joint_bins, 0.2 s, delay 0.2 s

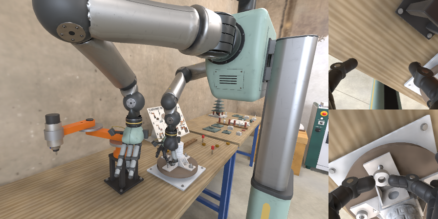R joints 76 -16 -121 92 -66 -18 -141, 307 107 84, 8 -3 -100, 94 -34 8, 16, tips 0 -19 129, 23 78 145, 0 14 131, -23 78 145. L joints 93 74 -125 135 -66 -21 -93, 304 330 180, 0 0 -100, 52 -85 0, 74, tips 0 47 145, 23 -101 131, 0 -45 146, -23 -101 131. Torso joints 882. Base. Camera -127 688 496, 62 -76 -19, -77 -64 4

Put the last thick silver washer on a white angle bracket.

123 130 131 125 125 124 124 2 128 128 128 128 128 128 128 128 128 128 128 128 129 128 128 129 127 128 129 151 128 128 128 128 128 128 128 128 128 128 128 128 127 128 128 128
